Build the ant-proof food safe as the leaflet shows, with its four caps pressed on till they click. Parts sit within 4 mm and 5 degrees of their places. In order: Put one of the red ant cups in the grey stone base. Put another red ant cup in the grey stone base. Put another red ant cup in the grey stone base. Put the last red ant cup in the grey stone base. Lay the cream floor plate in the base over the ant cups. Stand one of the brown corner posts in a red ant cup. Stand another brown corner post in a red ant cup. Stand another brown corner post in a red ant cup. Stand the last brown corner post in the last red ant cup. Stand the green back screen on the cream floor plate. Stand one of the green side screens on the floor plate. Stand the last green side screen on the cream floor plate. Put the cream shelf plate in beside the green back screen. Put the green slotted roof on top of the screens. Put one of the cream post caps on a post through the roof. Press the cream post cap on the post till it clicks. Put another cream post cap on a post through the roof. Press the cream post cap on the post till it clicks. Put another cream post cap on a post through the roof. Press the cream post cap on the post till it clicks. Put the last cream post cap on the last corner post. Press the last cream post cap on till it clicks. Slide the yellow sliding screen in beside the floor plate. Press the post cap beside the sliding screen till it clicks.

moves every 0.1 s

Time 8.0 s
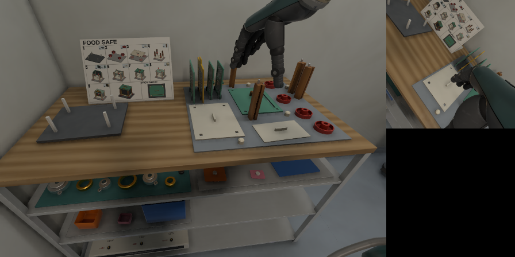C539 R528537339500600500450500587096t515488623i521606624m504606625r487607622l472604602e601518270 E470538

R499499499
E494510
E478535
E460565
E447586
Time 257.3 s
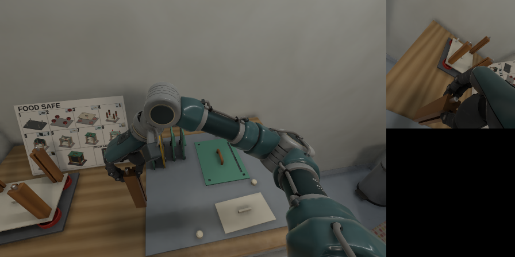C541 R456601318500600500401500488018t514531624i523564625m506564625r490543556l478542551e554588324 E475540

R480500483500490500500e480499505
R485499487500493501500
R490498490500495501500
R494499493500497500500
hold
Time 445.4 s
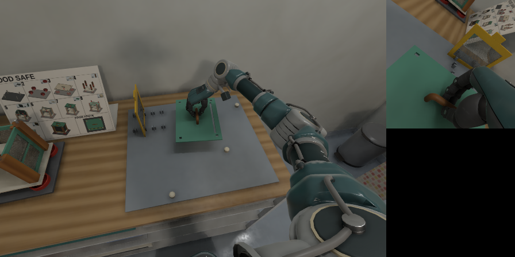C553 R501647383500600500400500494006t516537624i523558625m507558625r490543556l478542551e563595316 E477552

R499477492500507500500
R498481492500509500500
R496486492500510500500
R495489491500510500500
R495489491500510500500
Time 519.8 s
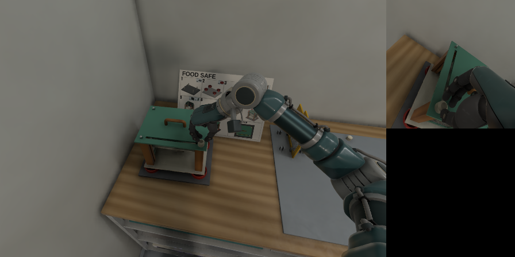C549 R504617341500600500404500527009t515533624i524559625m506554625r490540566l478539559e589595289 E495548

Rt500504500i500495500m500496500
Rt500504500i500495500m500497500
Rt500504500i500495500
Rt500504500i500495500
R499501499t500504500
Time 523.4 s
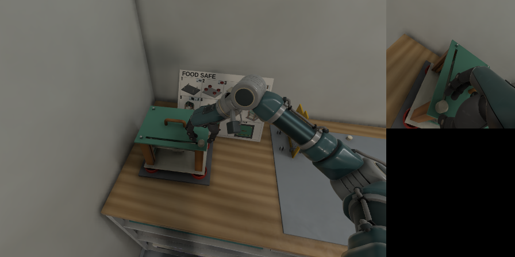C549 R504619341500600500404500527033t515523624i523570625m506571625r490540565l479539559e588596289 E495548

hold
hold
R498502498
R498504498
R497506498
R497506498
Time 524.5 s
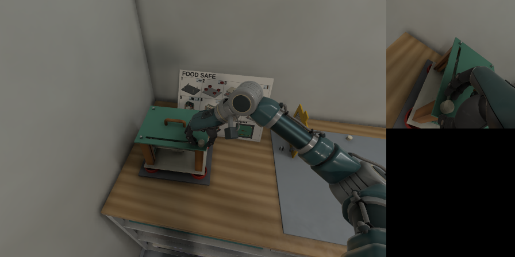C549 R504623341500600500404500527033t515523624i523570625m506571625r490540566l479539560e588598288 E495548

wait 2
Rt500505500i500497500m500496500
hold
Rt500505500i500497500m500496500
Rt500504500i500497500m500496500
Rt500504500i500497500m500496500
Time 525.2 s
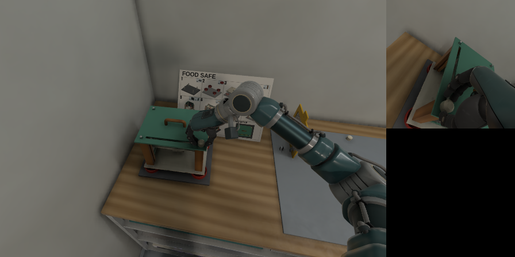C549 R504623341500600500404500527023t515528624i523567625m506566625r490540566l479539560e588598288 E495548

Rt500504500i500497500m500496500
Rt500504500i500497500m500496500
Rt500499500i500497500m500501500
Ri500497501m500501500
Ri500497501
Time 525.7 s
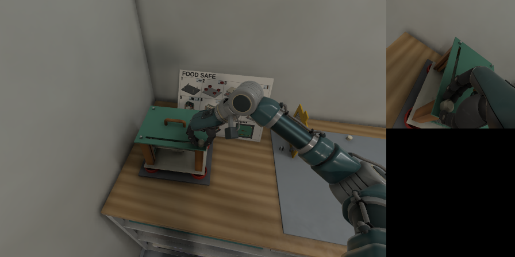C549 R504623341500600500404500527019t515529625i523562625m506564625r490540566l479539560e588598288 E495548

Ri500495500
Ri500493500
Rt500502499i500498499m500499499
Rt500505499i500499499m500498499r500500499l500501499
R499499499i500499499r500500498l500501498
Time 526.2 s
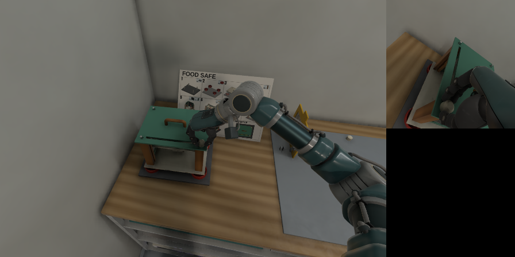C549 R504623341500600500404500527017t515529624i524559626m506563625r490540566l479539560e588598288 E495548

R499497499r500500497
Ri499497499l501500498
R498497499
Rm500498500
R499498498
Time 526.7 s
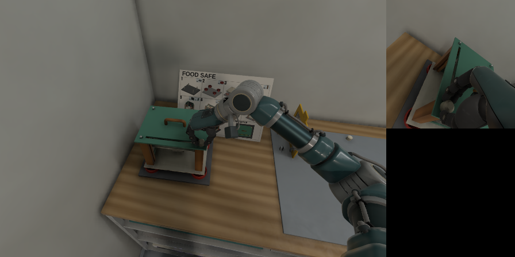C549 R503622341500600500404500527016t515530624i524559625m506563625r490540563l479539557e588597288 E495548

hold
hold
R499499499
R499500499
R499501499
R499502499
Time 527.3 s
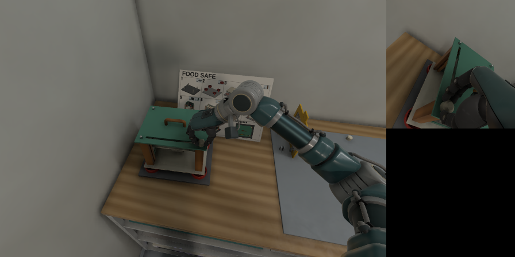C549 R504623341500600500404500527016t515530624i524558625m506563625r490540563l479539557e588597288 E495548

R499502499
Rt500502500i500499500m500499500
Rt500500501i500501500m500501500
Rt500499500
Rt500498500i500502500m500502500
Rt500498499i500503500m500503500
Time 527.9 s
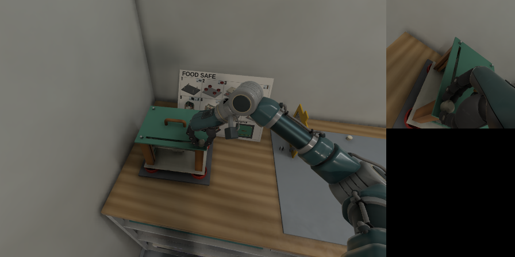C549 R504623341500600500404500527018t515528625i524560625m506564625r490540563l479539557e588598288 E495548

R499500499t500497500i500503500m500503500
Rt500493500i500511500m500508500r500500501l500500501
Rt500495500m500506500r500500502l500500502
hold
Rr500500502
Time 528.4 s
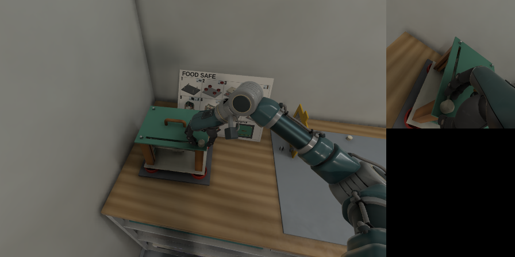C549 R504623341500600500404500527034t515522625i524571625m506572625r490540565l479539559e588598288 E495548

Rl500500501
hold
hold
R499499499
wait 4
R499493499t500506500i500494500m500494500
R499487499t500502500i500499500m500499500
R499482499t501507499i500497499m500497499r500500499l500500499
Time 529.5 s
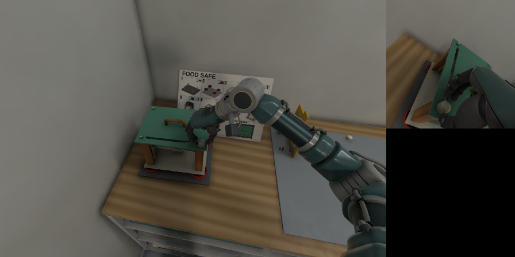C549 R504620341500600500404500527029t515525624i524569625m506569625r490540566l479539559e588597289 E495548

R498482498t500497500i500502500m500502500r500500501l500499500
R499480499t500497500i500502500r500500501
R500481498t500495500i500503500m500503500l500500501
R504487498500503500500t500497500i500502500m500502500
R509493498500506500500
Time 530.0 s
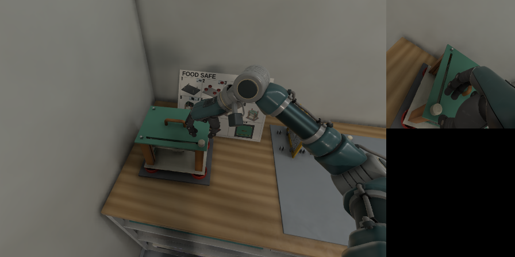C549 R504612341500600500404500528034t515522624i524571625m506572625r490540567l479539560e588593291 E495548

R514496498500510500500r500500499
R518496497500512500500
R519497496500513500500e519492485
R520498496500513500500
R520498497500513500500
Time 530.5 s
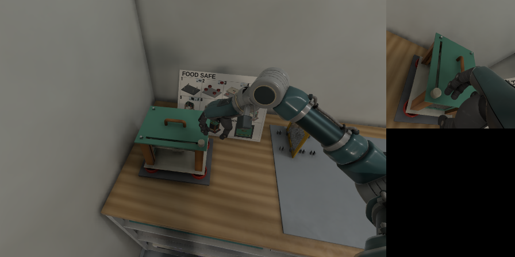C549 R514611340500600500413500549035t515522624i524572625m506572625r490540566l479539560e596591284 E495548

R519498497500513500500
R519497497500514500500
R519497497500513500500
R520497497500513499500
R520498496500513499500
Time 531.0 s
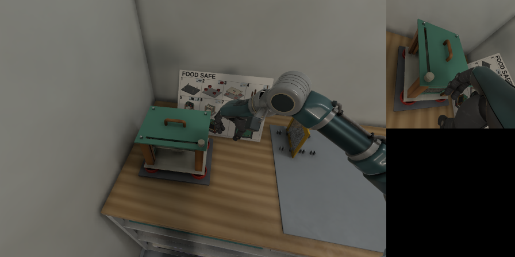C549 R525610339500600500427500568035t515522624i524572625m506572625r490540566l479539560e604587276 E495548

R519498496500514500500
R519497496500513500500
R518497495500513500500
R518496495500512500500
R515498496500510500500
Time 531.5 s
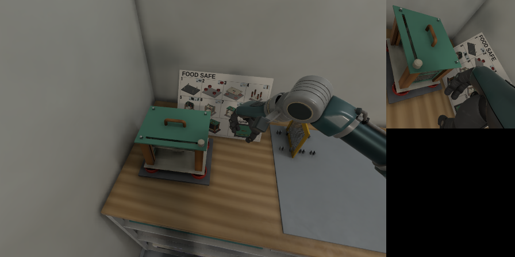C549 R535608337499600500444499583035t515522624i524572625m506572625r490540566l479539560e610582268 E495548

R512499497500508499500
R508500499500506499500
R505499499500504500500
hold
hold
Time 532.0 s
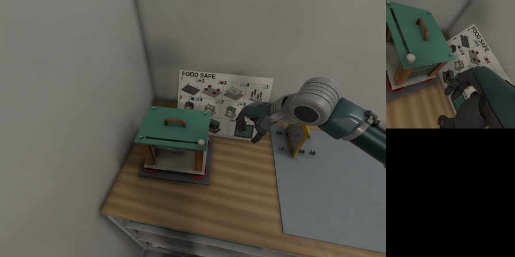C549 R538608337499600500451500587035t515522624i524572625m506572625r490540566l479539560e612580265 E495548

hold
hold
B499497499
R499500499 B499492498
B498486496
B497481494
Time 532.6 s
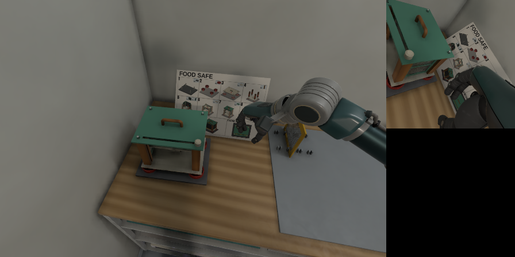C549 R539608337500600500451500587035t515522624i524572625m506572625r490540566l479539560e612580265 E495548

B495476492
B494470490
B493466489
B493462487
B492458486
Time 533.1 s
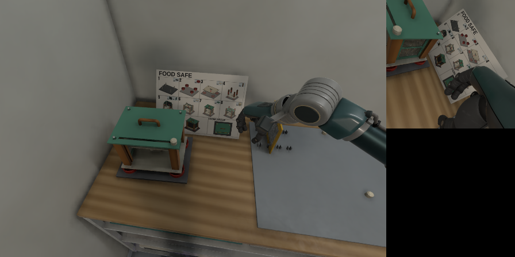C549 R539608337499600500451500587035t515522624i524572625m506572625r490540566l479539560e610580265 E495548

B491454485
B491452485
B491450484
B490449483
B489447483
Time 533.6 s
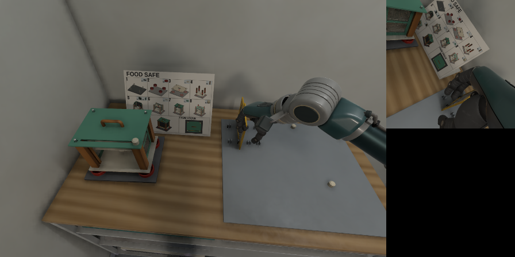C549 R539608337499600500451500587035t515522624i524572625m506572625r490540566l479539560e609580266 E495548

B489447483
B490447483
B490448483
B490450483
B491452484
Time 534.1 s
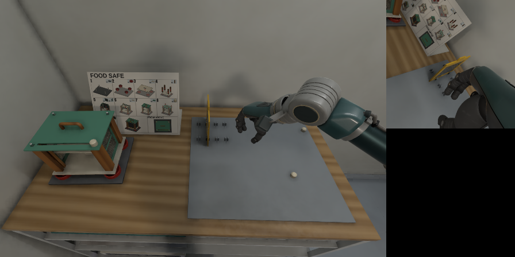C549 R538608337499600500451500587035t515522624i524572625m506572625r490540566l479539560e612580265 E495548

B492455485
B492458487
B492461488
B493465489
B495470490
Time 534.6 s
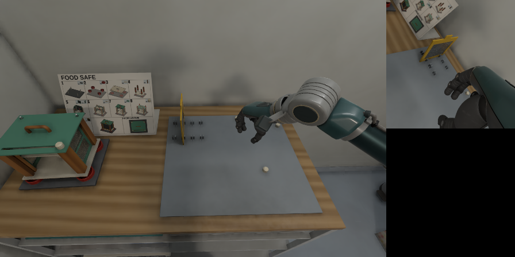C549 R538608337499600500451500587035t515522624i524572625m506572625r490540566l479539560e610580266 E495548

B496476492
B497481493
B497486495
B498491497
hold
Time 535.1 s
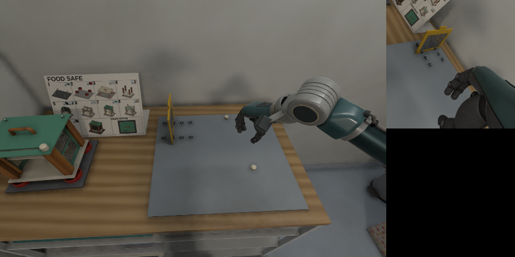C549 R538608337499600500451500587035t515522624i524572625m506572625r490540566l479539560e611580265 E495548

hold
hold
E496502
E481511
E462523
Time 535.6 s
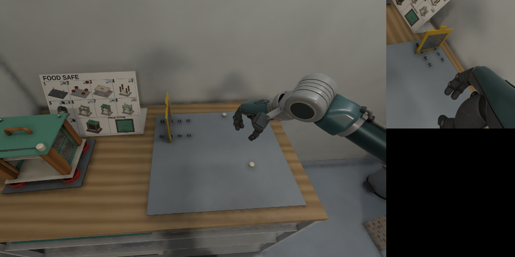C550 R535608339499600500448500585035t515522624i524572625m506572625r490540566l479539560e611580269 E493549

E452529
E461523
hold
hold
hold
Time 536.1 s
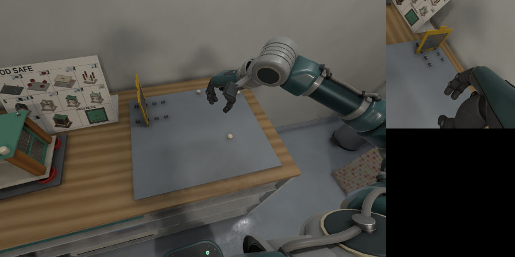C556 R517606345499600500435500576035t515522624i524572625m506572625r490540566l479539560e603578288 E484555

hold
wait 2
R501505500
R504512503
R508521506500499500500
R511528508
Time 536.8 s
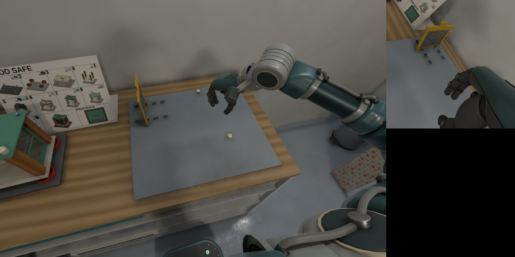C556 R519612347499600500434500575035t515522624i524572625m506572625r490540566l479539560e604578286 E484555

R514535509
R517539510501499500500
R518540512
R519539513500499500500
R517538513500499500500
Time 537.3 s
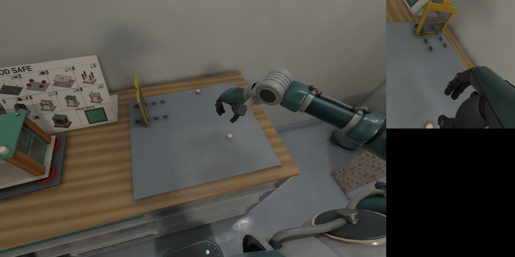C556 R528632353499600500433500574035t515522624i524572625m506572625r490540566l479539560e606579281 E484555

R516538512
R515537511501499499500
R514535510
R512532508501499500500
R510528505
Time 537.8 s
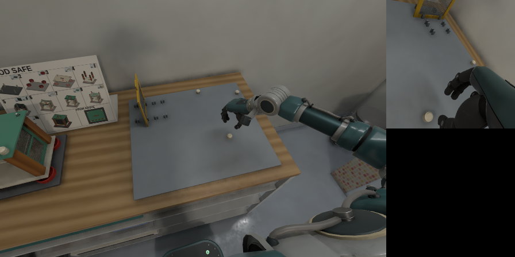C556 R536650359500600500432499573035t515522624i524572625m506572625r490540566l479539560e605585280 E484555

R508521503500499500500
R505517501
R501514500
R499515498
R498516498
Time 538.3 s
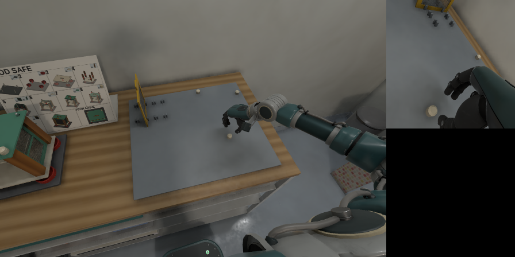C556 R537659360500600500431500572035t515522624i524572625m506572625r490540566l479539560e603588280 E484555

R499517498
R499516498
R499514499
R499511499
R500509498
